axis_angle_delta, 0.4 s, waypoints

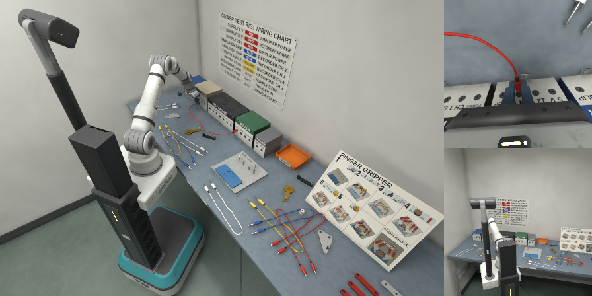R 751 76 58, 29 -17 -94, 51 86 0, 12. Base. Camera -568 -684 1015, 67 29 -68, 40 -92 1

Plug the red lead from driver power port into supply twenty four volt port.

position: 1.1 -0.6 0.0; rotation: -0.05 -0.78 0.63 0.1; gripper: 0.0
base: 0.1 0.0 0.0
